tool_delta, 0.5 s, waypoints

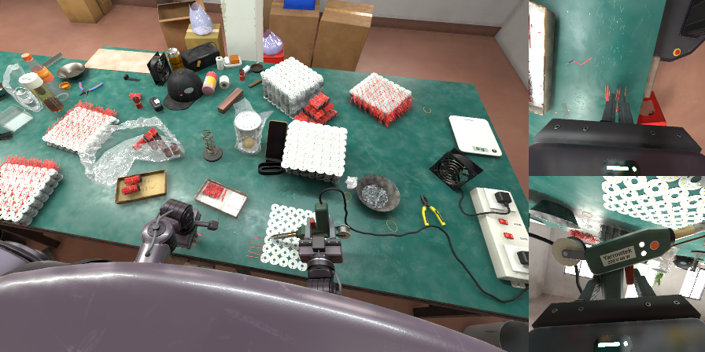R 167 676 260, 15 22 96, -95 31 7, 54. L -238 787 247, -4 100 1, -17 1 -99, 5. Base. Head 12 58. Camera 1567, 0 85 53, 100 0 0

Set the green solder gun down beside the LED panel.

R499500500500500500490 L418517510500505502503 B500500500 E500500
